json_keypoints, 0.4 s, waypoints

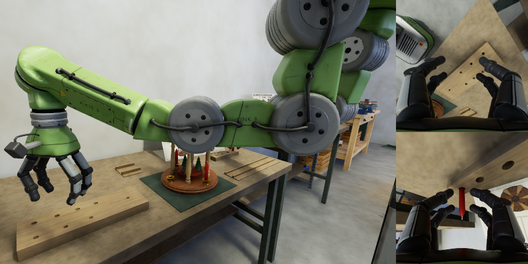R 631 -396 828, 43 -38 -82, 65 76 0, 30, tips 18 -23 146, 18 23 147, -18 23 146, -18 -23 146. L 431 504 921, 0 0 -100, 74 68 0, 63, tips 19 39 146, 18 -39 147, -18 -39 147, -18 38 146. Base. Camera -56 556 1160, 71 -67 -22, -68 -73 5
{"right": {"points": [578.7, -351.0, 926.5, 614.6, -415.0, 828.4, 647.0, -377.4, 828.3], "thumb": [18.3, -22.6, 146.4], "index": [18.4, 23.0, 146.6], "middle": [-18.4, 23.3, 146.5], "ring": [-18.4, -23.1, 146.3]}, "left": {"points": [431.1, 504.6, 1040.8, 461.3, 531.9, 920.6, 400.5, 476.2, 920.9], "thumb": [18.7, 39.1, 146.2], "index": [18.4, -39.4, 146.9], "middle": [-18.4, -38.8, 146.9], "ring": [-18.4, 38.4, 146.1]}, "base": [0.0, 0.0, 0.000]}

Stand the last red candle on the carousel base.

{"right": {"points": [580.3, -352.7, 922.1, 616.5, -416.8, 824.1, 648.8, -379.2, 824.0], "thumb": [18.3, -23.0, 146.5], "index": [18.4, 23.1, 146.6], "ring": [-18.4, -23.2, 146.5]}, "left": {"points": [431.1, 504.8, 1040.6, 461.4, 532.0, 920.4, 400.6, 476.4, 920.7], "thumb": [18.7, 39.5, 146.2], "index": [18.4, -39.3, 147.0], "middle": [-18.4, -38.7, 147.0], "ring": [-18.4, 38.7, 146.2]}}
